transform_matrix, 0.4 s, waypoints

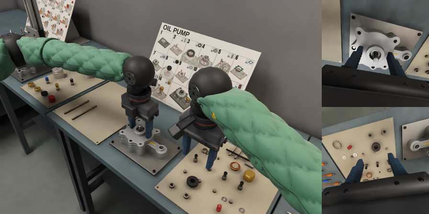R 645 -191 905, 0 0 -100, 0 100 0, 60. L 666 32 849, 0 0 -100, 0 -100 0, 60. Base. Camera 251 -380 1388, 62 50 -61, 64 -77 3
right matrix: -1.000 0.003 -0.002 0.645 0.003 1.000 0.000 -0.191 0.002 0.000 -1.000 0.905; gripper: 0.060
left matrix: 1.000 0.003 0.003 0.666 0.003 -1.000 0.000 0.032 0.003 0.000 -1.000 0.849; gripper: 0.060
base: 0.000 0.000 0.000

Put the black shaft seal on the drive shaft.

right matrix: -1.000 0.004 -0.003 0.645 0.004 1.000 -0.001 -0.191 0.003 -0.001 -1.000 0.905
left matrix: 1.000 0.003 0.002 0.666 0.003 -1.000 -0.001 0.032 0.002 0.001 -1.000 0.853; gripper: 0.067
base: -0.001 0.000 0.000
